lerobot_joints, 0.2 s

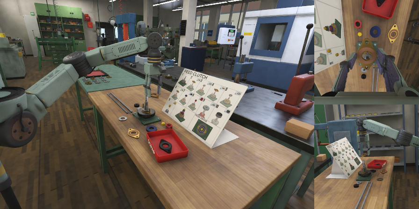R joints -52 111 78 75 72 106 58, 778 108 1039, 1 -1 -100, -100 -6 -1, 55. Torso joints 618. Base. Camera 406 -575 1304, 46 80 -39, 87 -49 4
{"j1.pos": -51.8, "j2.pos": 110.8, "j3.pos": 77.5, "j4.pos": 75.1, "j5.pos": 72.2, "j6.pos": 106.2, "j7.pos": 58.3, "grip.pos": 46, "t1.pos": 618.5, "forward.pos": 0.0, "left.pos": 0.0, "turn_left.pos": 0.0}

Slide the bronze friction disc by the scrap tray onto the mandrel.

{"j1.pos": -55.1, "j2.pos": 110.4, "j3.pos": 77.5, "j4.pos": 73.4, "j5.pos": 73.3, "j6.pos": 106.9, "j7.pos": 63.4, "grip.pos": 41, "t1.pos": 618.5, "forward.pos": -0.2, "left.pos": 0.2, "turn_left.pos": 0.0}
